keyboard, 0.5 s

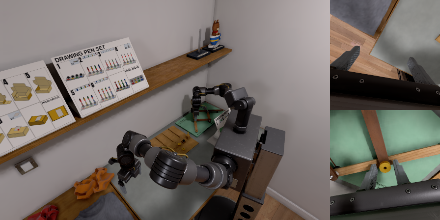R 243 1137 1389, 1 100 -1, -5 -1 -100, 37. L -197 840 545, 0 100 0, 49 0 87, 110. Base. Camera 1201, -2 59 80, 100 4 0

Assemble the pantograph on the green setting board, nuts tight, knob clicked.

R> x15
